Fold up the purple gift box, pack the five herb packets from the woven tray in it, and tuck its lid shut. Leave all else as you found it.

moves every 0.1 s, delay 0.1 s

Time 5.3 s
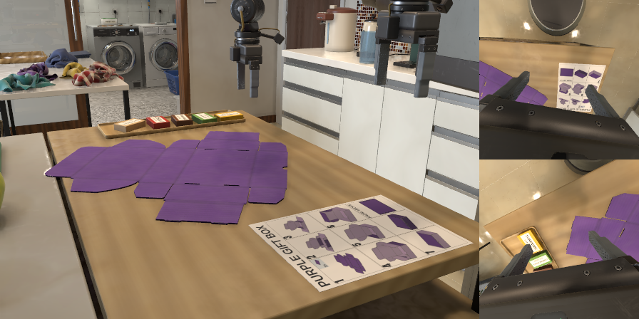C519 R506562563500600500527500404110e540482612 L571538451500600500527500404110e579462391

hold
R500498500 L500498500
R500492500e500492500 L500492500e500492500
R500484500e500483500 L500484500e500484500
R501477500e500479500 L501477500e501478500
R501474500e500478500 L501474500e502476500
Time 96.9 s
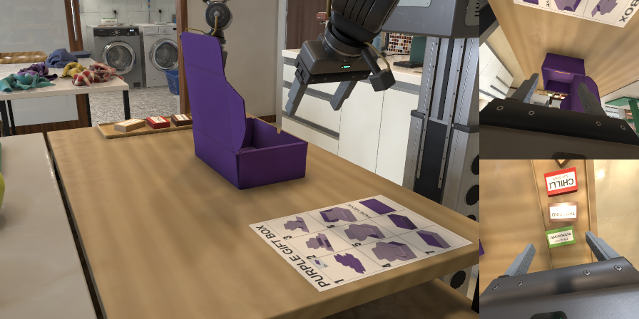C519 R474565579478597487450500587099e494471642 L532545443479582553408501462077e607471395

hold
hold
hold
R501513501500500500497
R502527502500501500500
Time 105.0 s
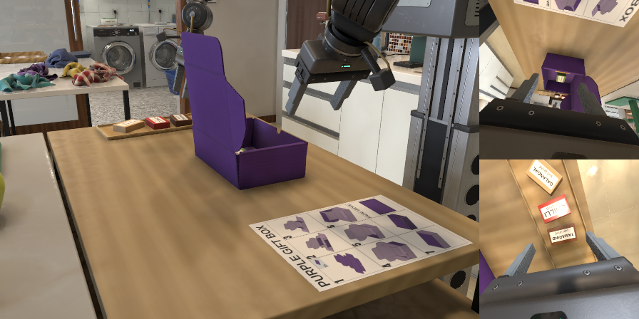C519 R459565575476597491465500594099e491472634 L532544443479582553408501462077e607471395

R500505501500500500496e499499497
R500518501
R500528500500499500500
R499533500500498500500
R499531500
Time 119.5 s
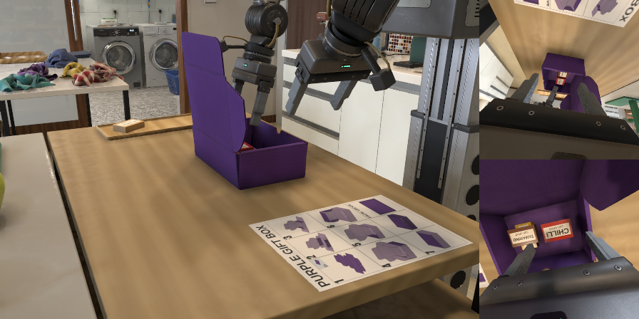C519 R503561504477597488454500589099e496469565 L532544443479582553408501462077e607471395

R478497546e483491545
R475498547500501500500
R473499546500503500500
R470500543501506500500
R465502538501510501500
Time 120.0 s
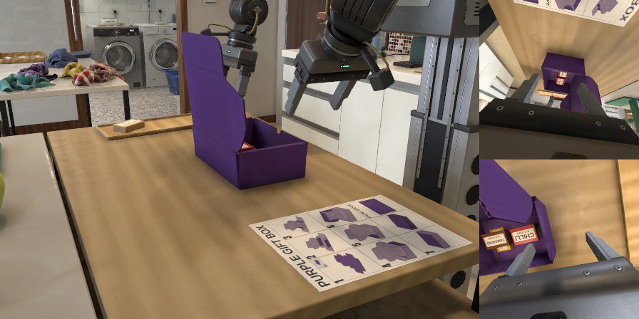C519 R491560527477597488456500590099e489466586 L532544443479582553408501462077e607470395

R460503533500514502500
R456504527500518502500
R453505523501521503500e499503508
R453505520501523503500e500501500
R452504519500523503500e500503499
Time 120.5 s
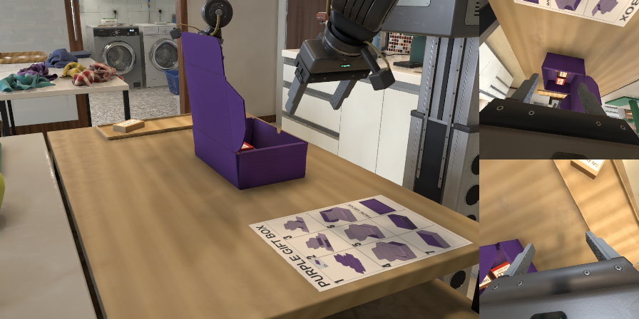C519 R466562545471596498488498599099e487468600 L532544443479582553408501462077e607470395

R452504518500523504500e500507495
R452504519500523504500
R451504519501524503500
R451503518501524503500
R455504516500522504500
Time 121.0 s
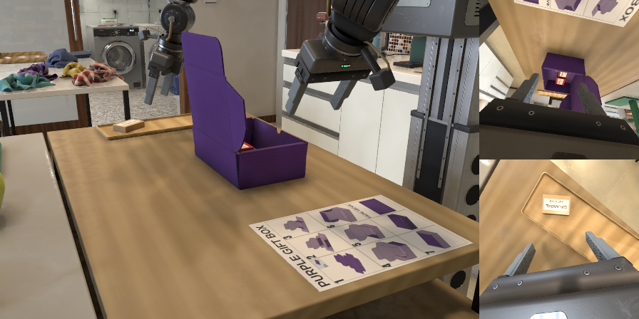C519 R442564555468594511528498596099e487472596 L532544443479582553408501462077e607470395

R459504515500521504500
R474502510500514502500
hold
R500500500
R500499500
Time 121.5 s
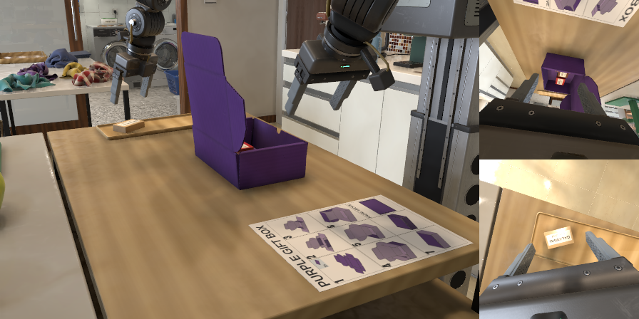C519 R426565561470593520555500584099e489479584 L532545443479582553408501462077e607470395

hold
R500502499500500501496
R499513498500498501500
R497525497500497500500
R497531498500497500500
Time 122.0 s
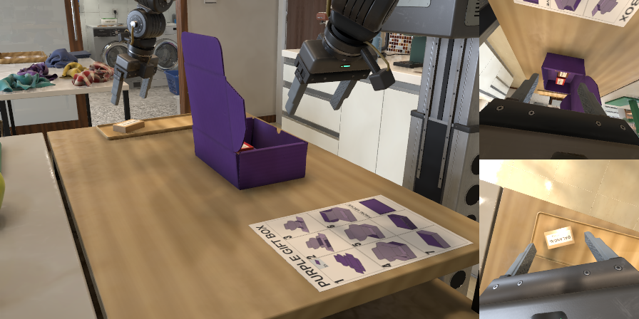C519 R425567561468593520554500584095e489480584 L532544443479582553408501462077e607470395

R497531500500497500500
R497527502
R497521502
R499512502
hold
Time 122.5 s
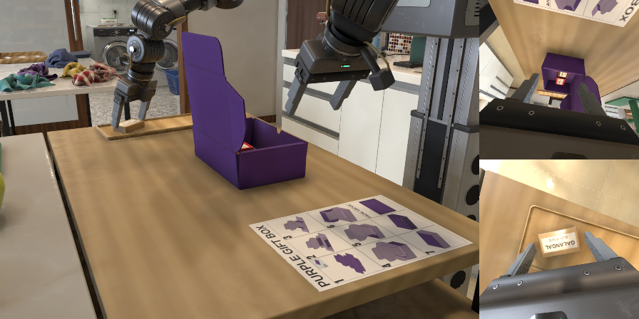C519 R424583561468593519550500586095e493493578 L532544443479582553408501462077e607470395

R500500500
R500499500500499500474
R500500500
hold
hold
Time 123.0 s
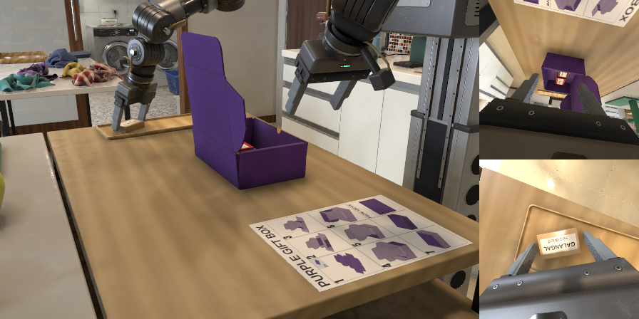C519 R424584561468593518550500587085e493493578 L532544443479582553408501462077e607470395

hold
hold
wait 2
R501485500
R504471500
R516468498500495500500
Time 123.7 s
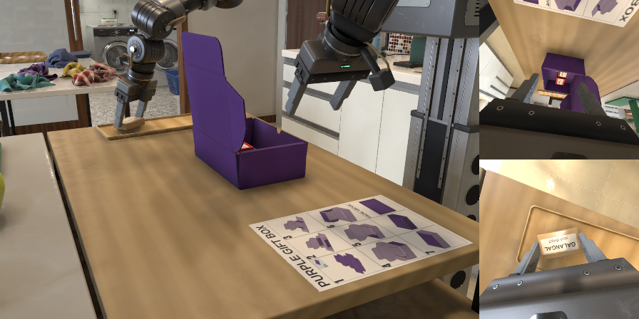C519 R424577561467593518549500587073e491487582 L532544443479582553408501462077e607470395

R529473496500488500500
R538478493500483500500e492476543
R545486489500479499500
R546490486500477499500
R547490485500477499500
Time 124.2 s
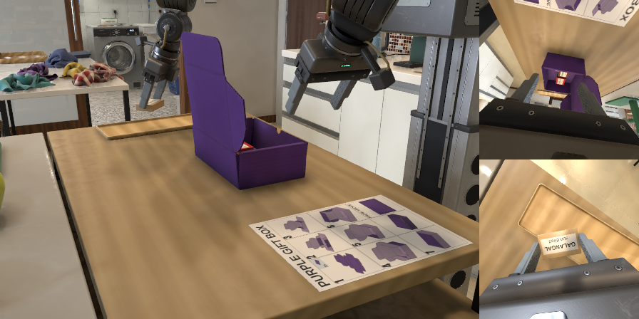C519 R442568557463593509523500597073e487477599 L532544443479582553408501462077e607470395

R547490485500477499500
R547491486500477499500
R547491486500477499500
R547491485500477499500e501486502
R544493481500479500500e500487489
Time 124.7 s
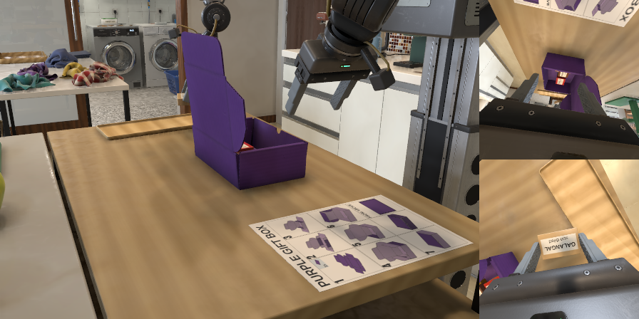C519 R468562549463593492480500598073e487471608 L532544443479582553408501462077e607470395

R543496475501482499500e500493479
R537498468501487499500e501498468
R532500463500492499500e503500461
R527500459500496500500e506501454
R524501456500498500500e509501450
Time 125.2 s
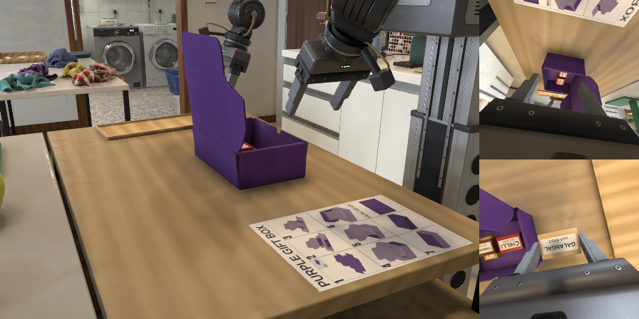C519 R488560532467593484456500590073e488468595 L532545443479582553408501462077e607470395

R523501454e512502449
R522499454e515502450
R521503456e517505453
R518509456e519509455
R505519467
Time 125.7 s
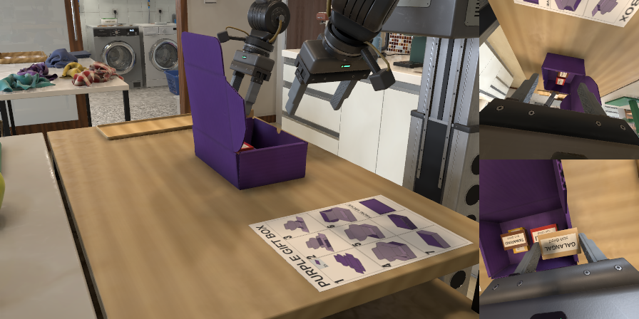C519 R500562508467593484455500589073e495469568 L532544443479582553408501462077e607471395

R491528480
R488528492
R492523498
R496513501
hold
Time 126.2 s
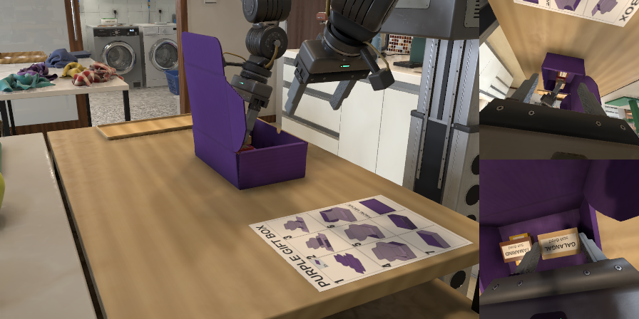C519 R497575500467593484455500589073e499479559 L532544443479582553408501462077e607471395

hold
hold
R501500499500500500514 L489502496505499502489
R503497498500500500509 L477504491510498503500
R511481501 L468507487515497503500
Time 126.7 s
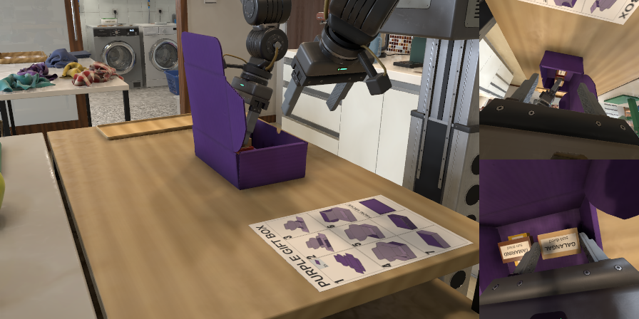C519 R498574499467593483455500589087e499480559 L527545441476577559408502461066e605474396

R519466508501500499500 L462508484518496504500
R522469519500500499500e498468504 L460510484519496505500
R521480532500500501500e497469508 L460512485518495505500
R510492544499500503500e493481516 L460513486518495505500
R499500546498500504500 L464512487517496505500
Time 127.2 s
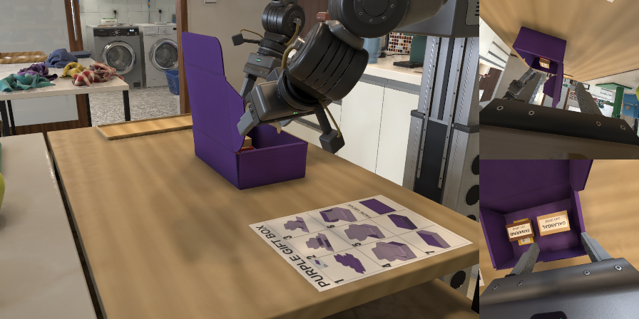C519 R507562509466592483454500589082e498468561 L508550433467554578410508456066e593484401

R496502531498500503500 L477508492511497503500
R498501511 L491502498
hold
hold
R501499500
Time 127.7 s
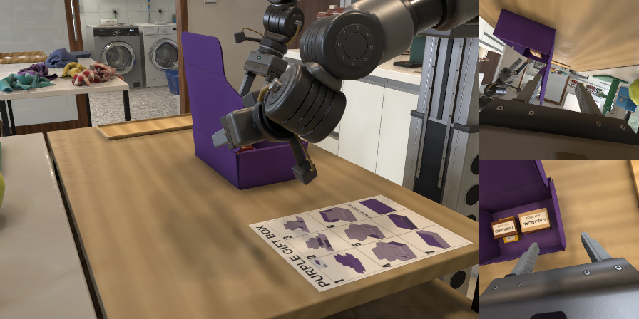C519 R506562519463591480454500589082e495466568 L500553431463542583411511455066e581493410

hold
R498501502 L499500502
R498501502 L500499503
hold
hold
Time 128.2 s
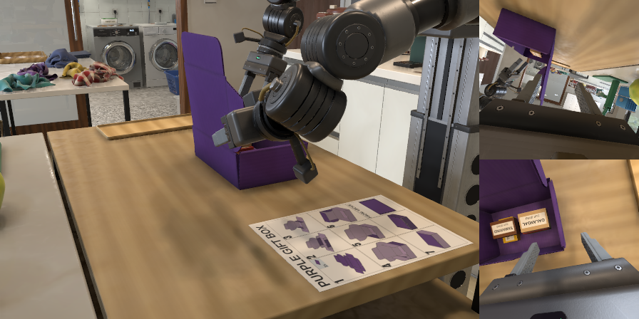C519 R506562520463591481455500589082e495466568 L500552431463542583411511455066e582493409

hold
hold
R497515499499501503460 L492503506
R493529498498501505460 L484506512
R489534496498500503460 L478509516500501500500
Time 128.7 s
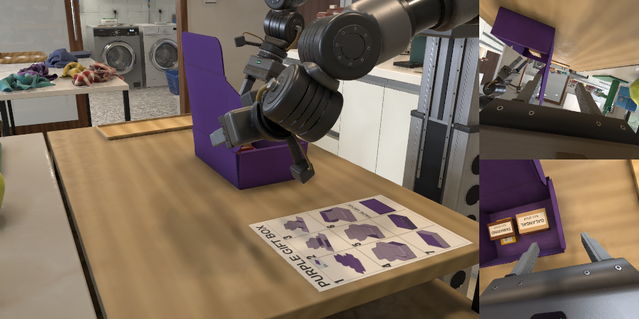C519 R505567519460589480455500589082e495469567 L498553433463542583411511455066e581493410

R487530496499500501500 L477509517
R491518498500500500466 L485505512
hold
L502499500
R502499499499500501467
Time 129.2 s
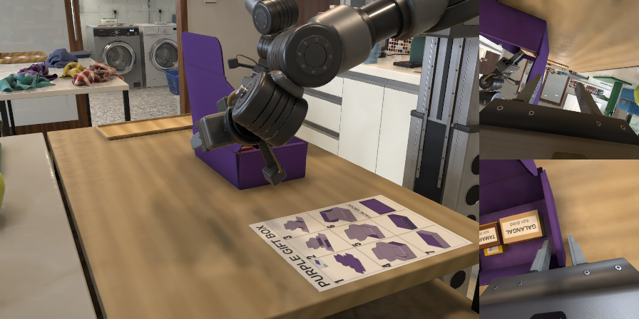C519 R500577518459589480455500589033e494480568 L491556438464542583411511456066e572497418

hold
hold
hold
hold
R500504500
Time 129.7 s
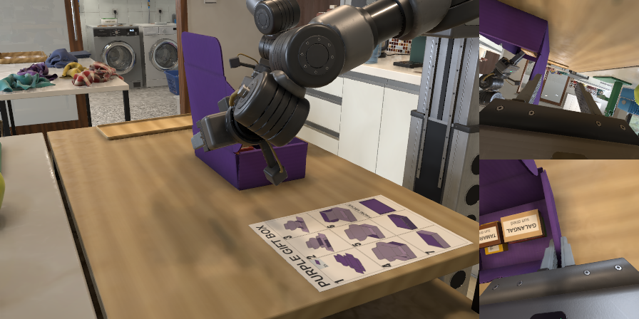C519 R501577518458588479455500589009e494480568 L491556438464542583411511456066e572497418

R500507500
R500508500
hold
hold
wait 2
L499501498
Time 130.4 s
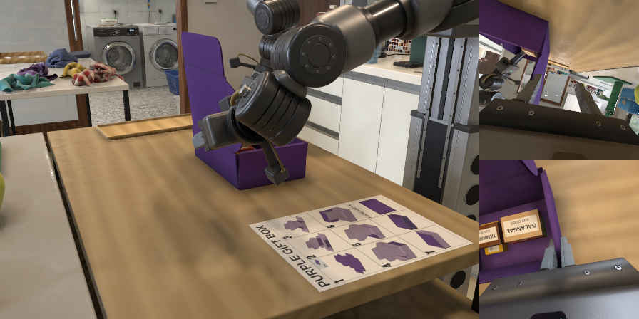C519 R501577518458588479455500590009e494480568 L491556438464542583411511456066e572497418

hold
hold
hold
L507500505500500500506
L516500511500500500514
L520500515
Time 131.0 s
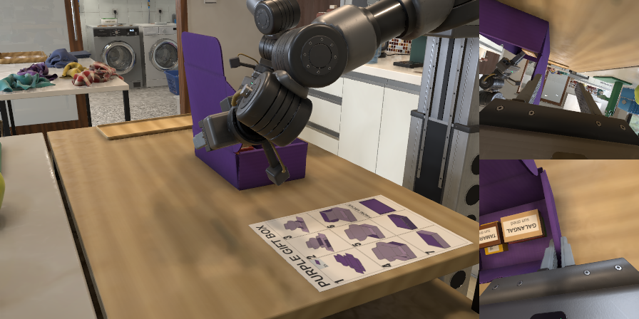C519 R501577518458588479455500590009e494480568 L493556440463542583411511455068e577497414

L520502520500501499509
L514503528e523504487
L507503535501501500460
L495500536501500500460
L484497533500500500460
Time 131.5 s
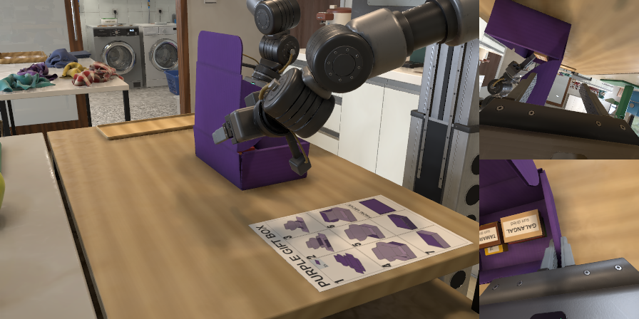C519 R501577518458588478454500589009e494480569 L501557454464542583411511456084e587500408

L478496527
L478497521
L486499511
L494500503500499500460
L497500499500499500460
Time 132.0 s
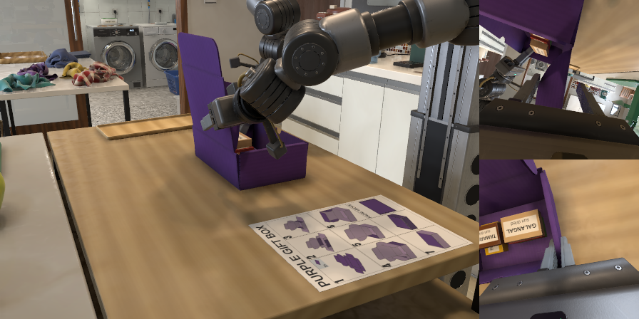C519 R501577518458588479456500590009e494480568 L493555465465542583411511457065e580501412

L498501498500500500460
L498501498500500500464
hold
hold
L498501499500499500512
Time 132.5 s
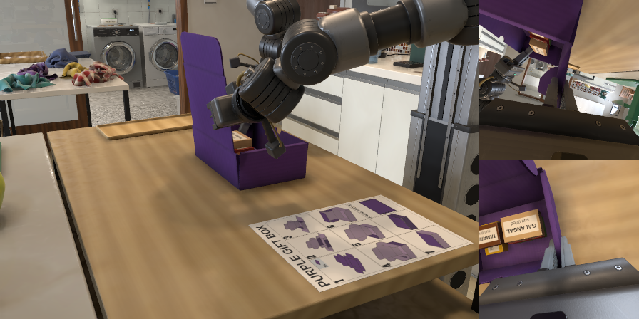C519 R501577518458588479455500590009e494480568 L493555465465542584410511457008e580500413

hold
hold
hold
L499498500500500499520
L498484498
